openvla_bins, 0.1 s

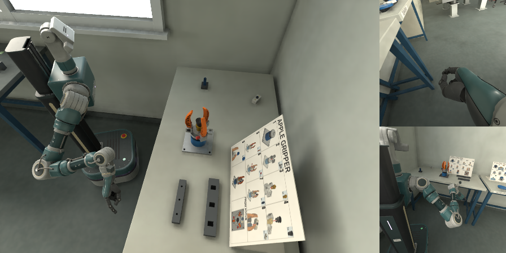R -310 338 972, 63 63 44, -58 77 -27, 0, tips 33 78 95, 29 110 121, 5 40 64, -10 38 59, -22 38 54. Base. Camera 1653, -1 -61 -79

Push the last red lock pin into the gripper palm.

127 129 130 128 128 128 0 128 128 128 128 128 128 128 128 128 128 128 128 128 128 128 128 128 128
